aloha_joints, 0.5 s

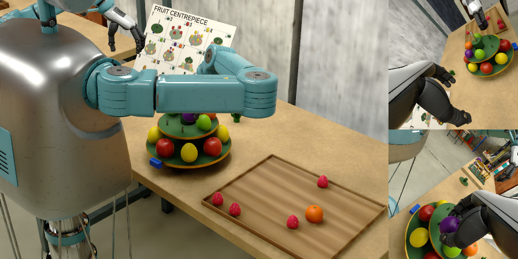R joints 90 51 -95 114 105 -52 -35, 386 -116 1063, 0 0 -100, -1 100 0, 36, tips 16 20 124, 21 71 125, 4 72 125. L joints 62 57 -42 108 90 -78 -15, 459 237 1142, 0 0 -100, -53 85 0, 70, tips 15 -4 125, 21 -89 125, 4 -90 126. Torso joints 404. Base. Camera -697 -1176 1897, 62 60 -51, 69 -73 -2
[1.080, 0.998, -0.734, 1.886, 1.566, -1.364, -0.270, 0.73, 0.015, -0.004, 0.125, 0.021, -0.089, 0.125, 0.004, -0.090, 0.126, 1.571, 0.884, -1.650, 1.993, 1.831, -0.911, -0.603, 0.38, 0.016, 0.020, 0.124, 0.021, 0.071, 0.125, 0.004, 0.072, 0.125, 0.404, 0.000, 0.000, 0.000]

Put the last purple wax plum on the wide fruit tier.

[1.079, 0.999, -0.734, 1.887, 1.567, -1.363, -0.270, 0.73, 0.015, -0.004, 0.125, 0.021, -0.088, 0.125, 0.004, -0.089, 0.126, 1.513, 0.793, -1.674, 1.965, 1.749, -0.857, -0.565, 0.22, 0.017, 0.040, 0.120, 0.020, 0.059, 0.122, 0.004, 0.065, 0.123, 0.404, 0.000, 0.000, 0.000]
